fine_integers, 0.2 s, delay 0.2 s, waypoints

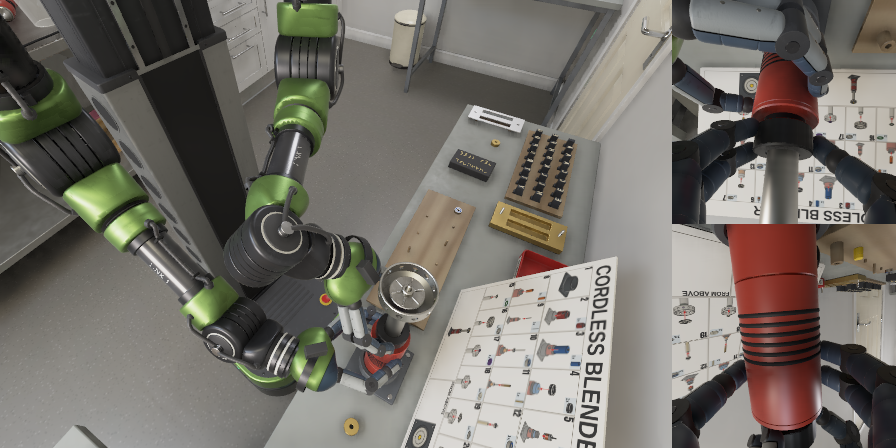R 473 -80 899, 58 81 -14, -81 58 -1, 53, tips 0 -36 145, 12 35 146, -12 35 146. L 472 -76 955, 65 3 -76, -5 100 0, 40, tips 0 29 144, 12 -28 146, -12 -28 146. Base. Camera 521 -265 1434, -38 47 -79, 78 63 0
47281,-8050,89931,-8113,15652,6949,5336,0,-3579,14501,1151,3475,14647,-1151,3458,14630,47227,-7601,95462,-585,24356,258,4005,0,2912,14429,1152,-2792,14591,-1151,-2814,14649,0,0,0

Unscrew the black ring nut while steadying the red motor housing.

47253,-8107,89960,-7909,15708,6772,3915,0,-1934,14148,1151,1994,14381,-1152,1987,14364,47275,-7535,95433,-1161,24409,515,2504,0,1393,14022,1151,-1494,14282,-1152,-1605,14354,46,-14,-8
